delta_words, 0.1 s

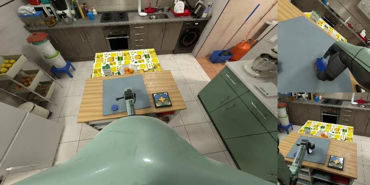R -105 808 474, -1 100 2, -11 -2 99, 43, tips 19 13 148, 19 98 150, 8 53 90, -13 48 80. Camera 847, 0 84 54, 100 0 0

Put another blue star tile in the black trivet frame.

R left 1 down 3 tipaway 0 open 1t500500500i500500500m500500500r500500500
